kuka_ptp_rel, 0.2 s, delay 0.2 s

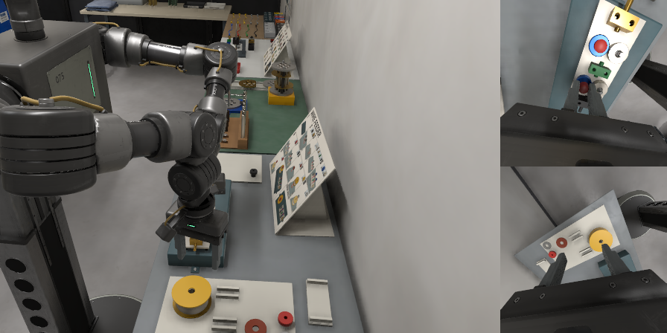R joints 113 41 -119 113 -70 10 -96, 485 -301 1113, 0 0 -100, -97 24 0, 66. L joints 87 4 -115 101 -66 -7 106, 436 47 950, 0 0 -100, -98 -18 0, 17. Torso joints 881. Camera 613 -855 1705, -5 84 -54, 100 8 4

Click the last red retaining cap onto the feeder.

R: PTP_REL {A1 -0.07, A2 -0.07, A3 -0.03, A4 -0.27, A5 0.03, A6 0.07, A7 -0.19}
L: PTP_REL {A1 -0.41, A2 -0.03, A3 -0.21, A4 -0.56, A5 0.24, A6 -0.16, A7 -0.49}
L: GRIP(0.0)
